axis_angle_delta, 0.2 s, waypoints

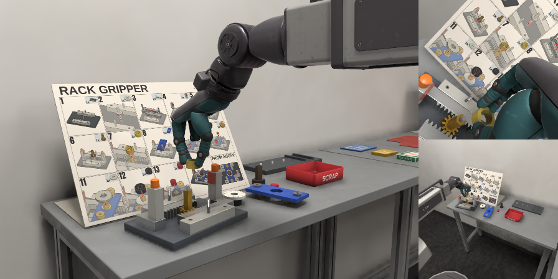R 696 21 128, 2 -2 -100, 100 6 2, 18, tips 15 29 122, 23 60 122, 6 64 123, -8 29 64, -17 31 56. Camera 165 490 280, 71 -69 -16, -70 -72 -1

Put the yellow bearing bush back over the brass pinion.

position: 0.3 1.2 -2.6; rotation: 0.86 -0.44 0.26 0.4; gripper: 0.3; thumb: 0.1 1.5 -0.4; index: 0.0 -0.6 -0.2; middle: 0.0 -0.9 -0.3; ring: 0.0 0.0 -0.1; little: 0.0 0.0 0.0
